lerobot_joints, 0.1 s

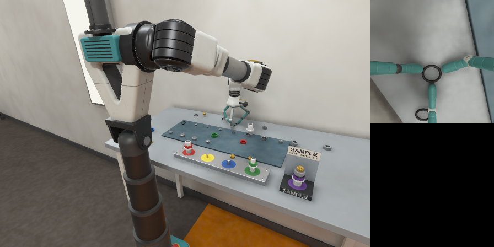R joints 64 27 -76 50 -109 77 78, 650 -176 -20, 0 0 -100, -57 82 0, 36, tips 0 -24 167, 21 12 168, -21 12 167. Torso joints 503. Base. Camera -466 -507 561, 78 47 -42, 48 -87 -8
{"j1.pos": 64.1, "j2.pos": 26.7, "j3.pos": -76.1, "j4.pos": 50.5, "j5.pos": -109.0, "j6.pos": 76.6, "j7.pos": 78.4, "grip.pos": 21, "thumb_x.pos": 0.0, "thumb_y.pos": -24.4, "thumb_z.pos": 167.1, "index_x.pos": 21.3, "index_y.pos": 12.2, "index_z.pos": 167.5, "middle_x.pos": -21.4, "middle_y.pos": 12.1, "middle_z.pos": 167.5, "t1.pos": 503.1, "forward.pos": 0.0, "left.pos": 0.0, "turn_left.pos": 0.0}

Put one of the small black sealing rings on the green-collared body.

{"j1.pos": 64.1, "j2.pos": 26.7, "j3.pos": -76.1, "j4.pos": 50.4, "j5.pos": -108.9, "j6.pos": 76.6, "j7.pos": 78.4, "grip.pos": 17, "thumb_x.pos": 0.0, "thumb_y.pos": -22.1, "thumb_z.pos": 168.1, "index_x.pos": 18.0, "index_y.pos": 10.5, "index_z.pos": 167.4, "middle_x.pos": -18.2, "middle_y.pos": 10.4, "middle_z.pos": 167.4, "t1.pos": 503.1, "forward.pos": -0.1, "left.pos": 0.0, "turn_left.pos": 0.0}
